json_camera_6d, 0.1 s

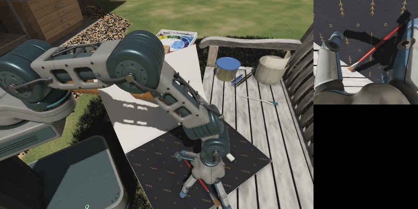R 172 281 645, 6 72 69, 87 -38 32, 160, tips 0 -91 158, 124 0 138, 0 92 158, -124 0 138. Camera 705, -6 -72 -69
{"arm": {"position": [0.172, 0.281, 0.645], "rotation": [-0.491, -0.580, 0.650, 0.869, -0.379, 0.318], "gripper": 0.160, "thumb": [0.000, -0.091, 0.158], "index": [0.124, 0.000, 0.138], "middle": [0.000, 0.092, 0.158], "ring": [-0.124, 0.000, 0.138]}}

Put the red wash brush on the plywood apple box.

{"arm": {"position": [0.172, 0.281, 0.645], "rotation": [-0.491, -0.580, 0.650, 0.869, -0.379, 0.318], "gripper": 0.157, "thumb": [0.000, -0.085, 0.157], "index": [0.124, 0.000, 0.138], "middle": [0.000, 0.086, 0.157], "ring": [-0.124, 0.000, 0.138]}}
